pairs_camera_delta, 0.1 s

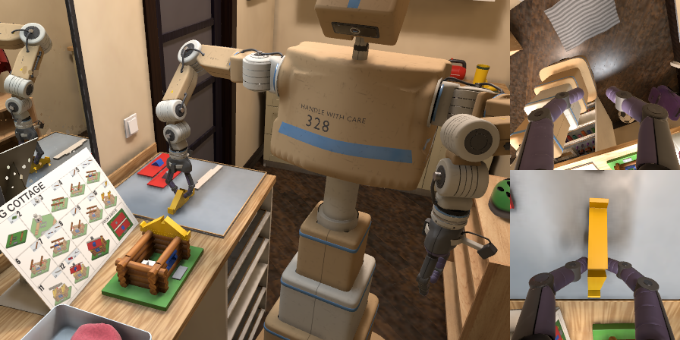R -262 82 1478, -3 88 48, 93 20 -31, 15, tips 0 -14 145, 0 17 146. L 342 220 820, -3 88 48, -68 33 -65, 29, tips 0 23 146, 0 -22 147. Base. Camera 841, 3 -88 -48

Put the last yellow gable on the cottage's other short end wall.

R: position x=+0 y=-15 z=-8 grip=-15 thumb thumb_x=+0 thumb_y=+31 thumb_z=-19 index index_x=+0 index_y=-45 index_z=-31 | L: rotation rx=+0.0 ry=+0.0 rz=+0.1 grip=+1 thumb thumb_x=+0 thumb_y=+0 thumb_z=+0 index index_x=+0 index_y=+0 index_z=+0 | base forward=+0 left=+0 turn_left=+0.0
